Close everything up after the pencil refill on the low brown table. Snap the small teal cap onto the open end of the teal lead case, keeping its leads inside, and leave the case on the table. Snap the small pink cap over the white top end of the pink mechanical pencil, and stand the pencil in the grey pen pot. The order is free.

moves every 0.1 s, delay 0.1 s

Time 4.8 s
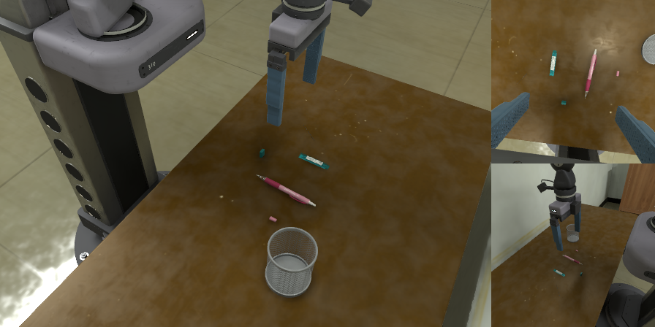C549 R525624396499600500449500414128e472501410

hold
R500503500
R500510500e501509500
R500518500e500518500
R500521500e499522500
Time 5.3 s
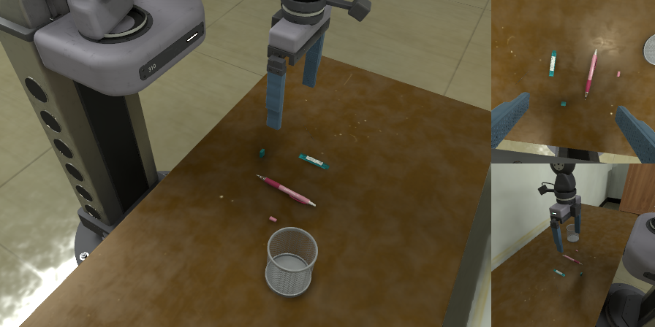C549 R525627396499600500449500414128e473502410

R500519500e498521501
R500513500e498516501
hold
hold
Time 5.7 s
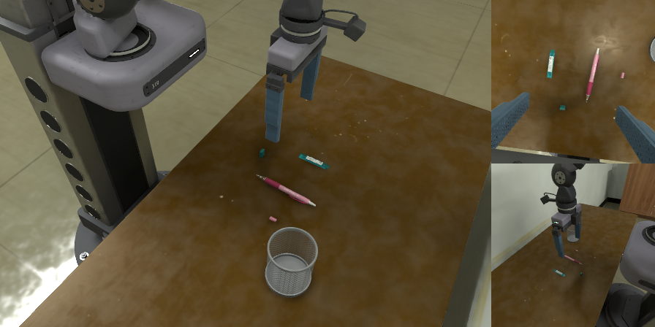C549 R525634396499600500449500414128e472511410

hold
hold
R500501500
R500505501
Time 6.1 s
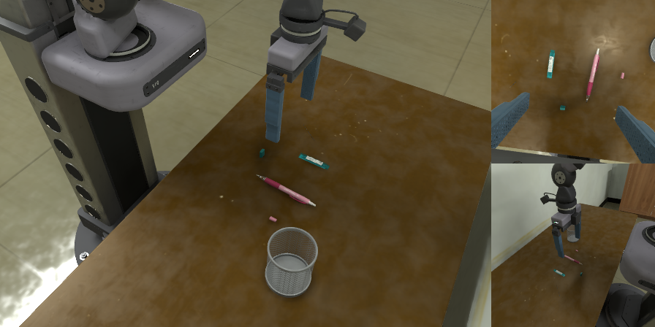C549 R525634396499600500449500414128e472511410

R501518504
R501533508
R498544512
R496547513500501499500
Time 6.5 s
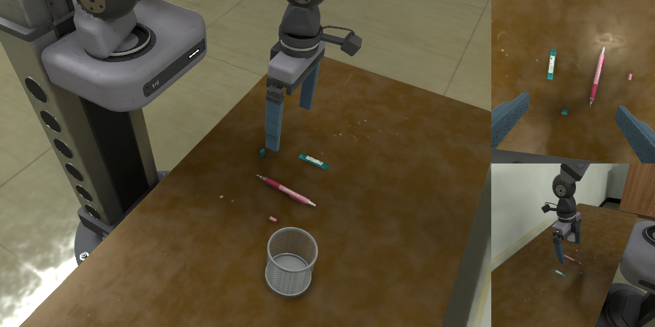C549 R525644398499600500449500414128e478513409

R495541511
R494529509
R496514505
hold
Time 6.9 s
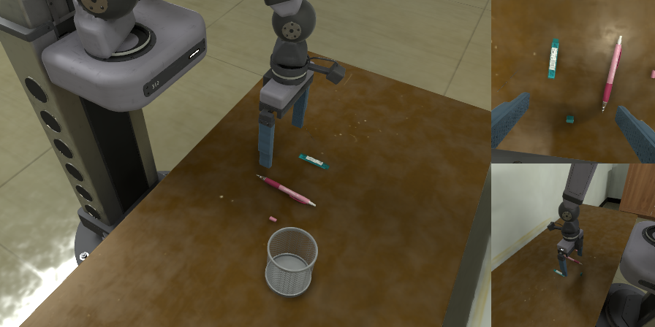C549 R523660403499600500448500415128e489520409

hold
R491502506500500500460
R481506512500500500460
R475511516500499500460
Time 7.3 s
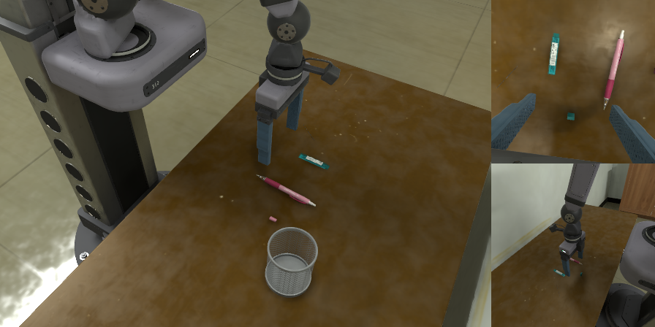C549 R520661404500600500448500415095e489520409

R475516515500499500460
R484519510500500500460
R494519504500500500486
R499517500
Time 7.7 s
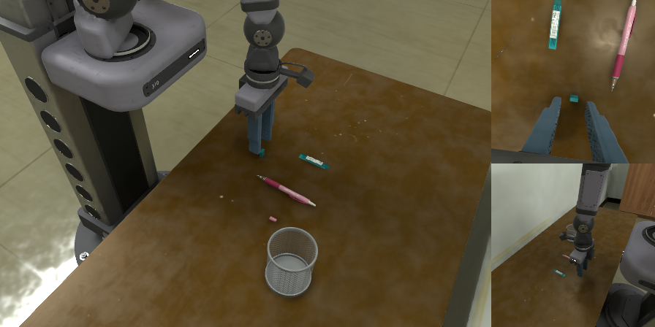C549 R512668409500600500448500414034e492522411

R500514500
hold
R500502500
hold
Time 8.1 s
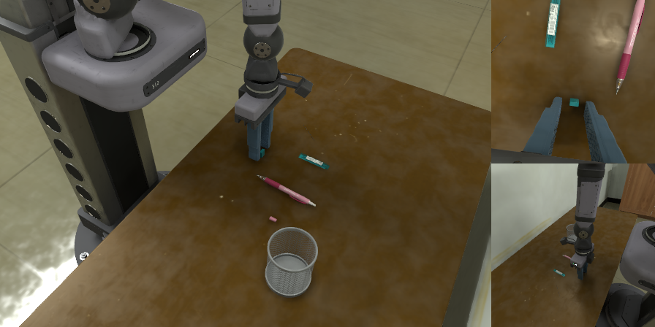C549 R512672409500600500449500414034e497526411

hold
R500500500500500500476
hold
hold
hold
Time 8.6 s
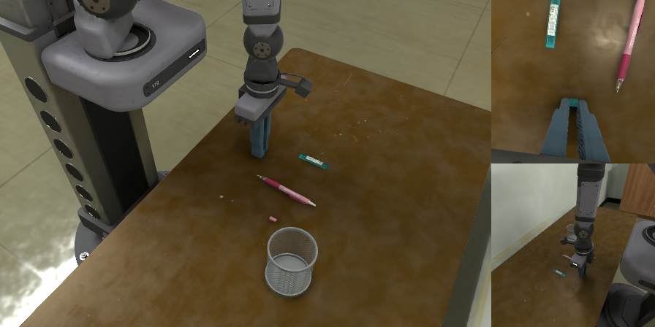C549 R512672409500600500449500414012e497526411

R500498499501500502497
R499494499504500506497
R500492499507500511506
R502493500509499514500
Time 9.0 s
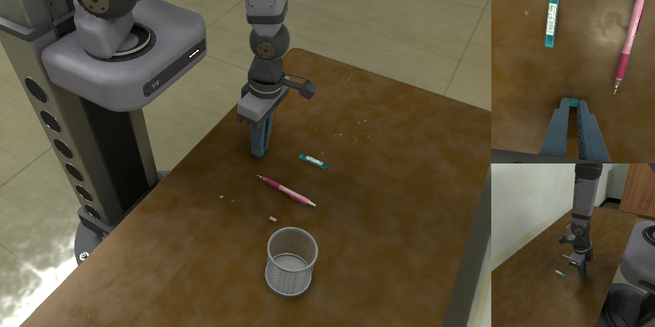C549 R512671409494600504448500414013e497526410

R503495499510499516500
R502497499511499516500
R502498498511499517500
R502498499510499517500
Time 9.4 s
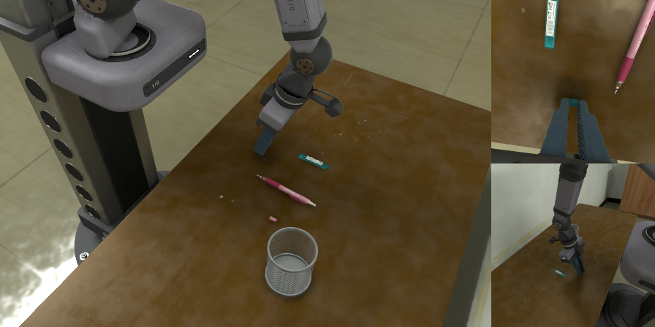C549 R513668409471594518450501414013e501531404

R502499499510499517500
R501500499510499516500
R501501499510499516500
R501501499509499517500
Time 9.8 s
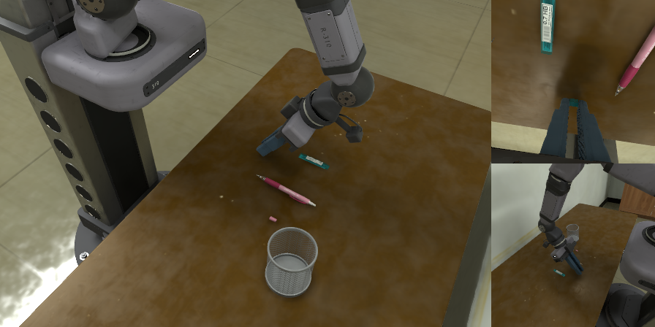C549 R514668408448580530451501413013e510545399

R501502499509499517500
R501503499510499516500
R502504499510499516500
R502505499509499516500
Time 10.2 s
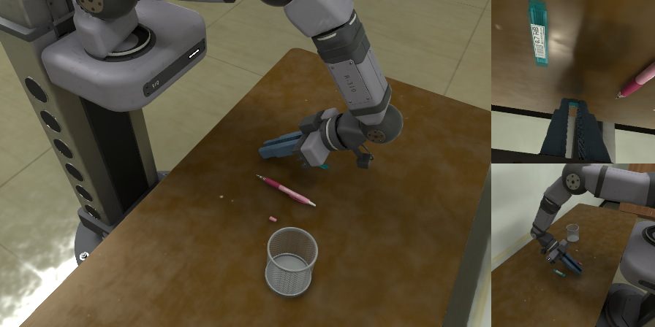C549 R515669407430560538452500412013e516565395

R502506500507499514500
R501506500506499510500
R500504500504499506500
hold
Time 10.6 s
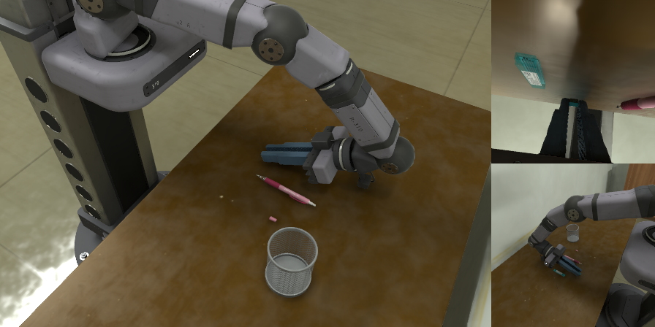C549 R516671407420542542454500411013e517590394

R500501500
hold
hold
R500501500500500500517
hold
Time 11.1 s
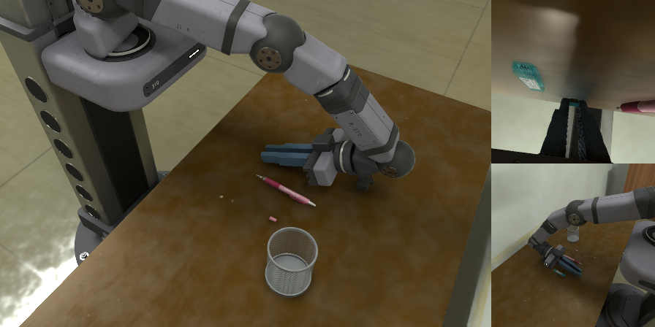C549 R515671407419541542454500411013e517594395

hold
hold
R501500500498500497500
R502499499496500493500
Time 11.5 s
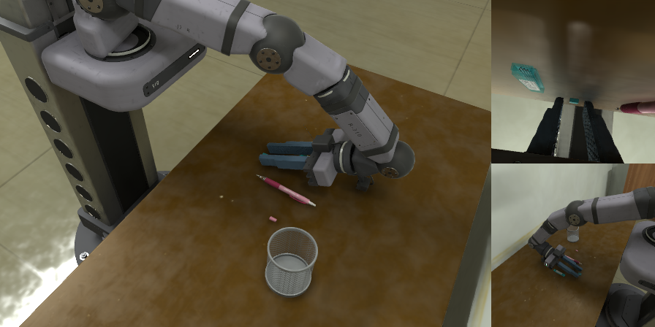C549 R515671407419541542454500411030e517594395

R502499499494500489500
R501499500492500486500
R500499500491500484500
R501499499491500483500
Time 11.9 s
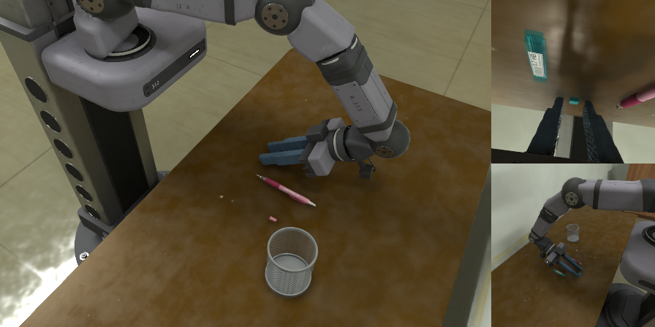C549 R516671407428558537454500411030e518577395

R501500499491500483500
R501500499490500483500
R501501499490500483500
R502501499491500483500
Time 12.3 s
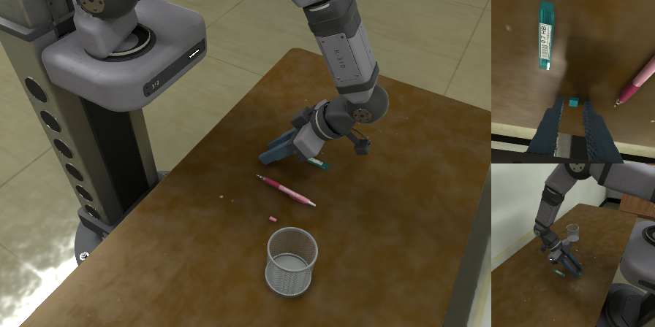C549 R516671407446579528454500411030e514554398

R502501500491500483500
R502502500491500483500
R502503499490500483500
R502503498490500483500
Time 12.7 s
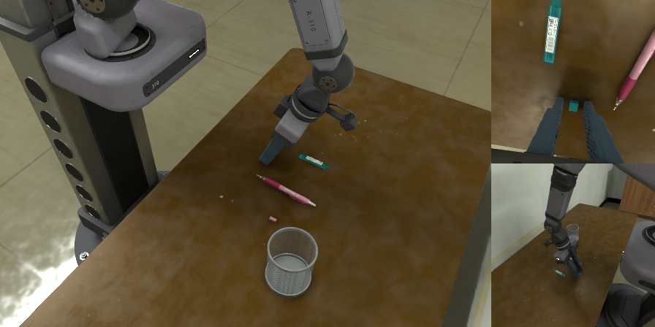C549 R517672407468593517454500411030e507539402

R502504499491500484500
R502505499492500484500
R502505498492500486500
R502504499494501489500
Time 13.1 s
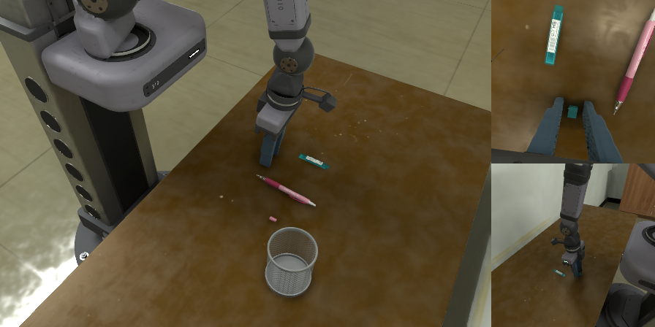C549 R517674406492600505454500411030e501531406

R502504500497500493500
hold
R501503500500500500500
hold
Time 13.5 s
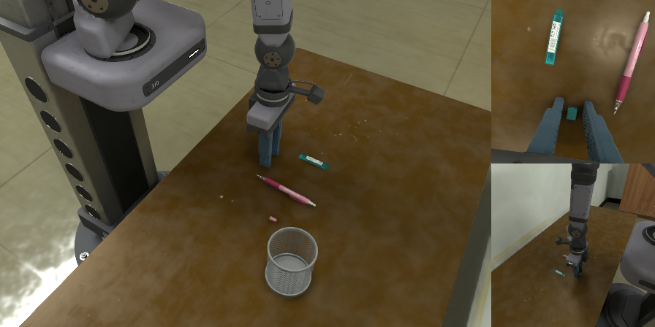C549 R517674406500600500454500411030e500529408

hold
hold
R500501501
R500499501
R499499501
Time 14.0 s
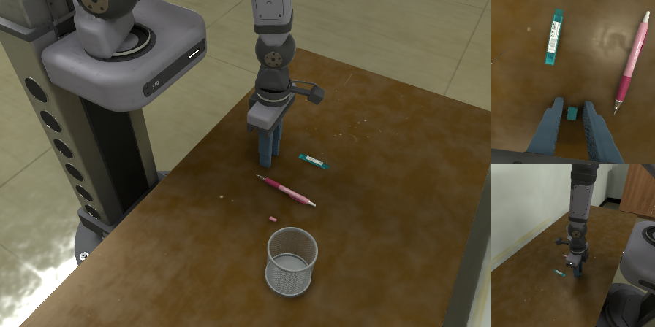C549 R517674406500600500454500411030e500529409

hold
hold
hold
R500500499500500500480
